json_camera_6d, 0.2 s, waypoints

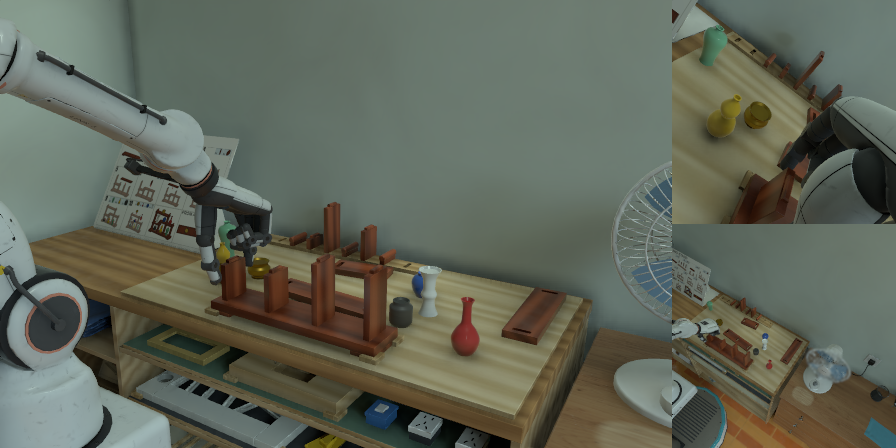R -193 76 1109, 3 95 32, 54 -29 79, 43, tips 22 22 177, 22 111 178, 8 62 105, -14 57 93, -30 55 84. Base. Camera 475, 0 -96 -28
{"arm": {"position": [-0.193, 0.076, 1.109], "rotation": [-0.844, -0.154, 0.514, 0.536, -0.287, 0.794], "gripper": 0.043, "thumb": [0.022, 0.022, 0.177], "index": [0.022, 0.111, 0.178], "middle": [0.008, 0.062, 0.105], "ring": [-0.014, 0.057, 0.093], "little": [-0.030, 0.055, 0.084]}, "base": [0.000, 0.000, 0.000]}

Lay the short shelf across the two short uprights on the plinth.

{"arm": {"position": [-0.192, 0.073, 1.109], "rotation": [-0.844, -0.154, 0.514, 0.536, -0.287, 0.794], "gripper": 0.042, "thumb": [0.022, 0.023, 0.177], "index": [0.022, 0.110, 0.178], "middle": [0.008, 0.062, 0.105], "ring": [-0.014, 0.057, 0.093], "little": [-0.030, 0.055, 0.084]}, "base": [0.000, 0.000, 0.001]}
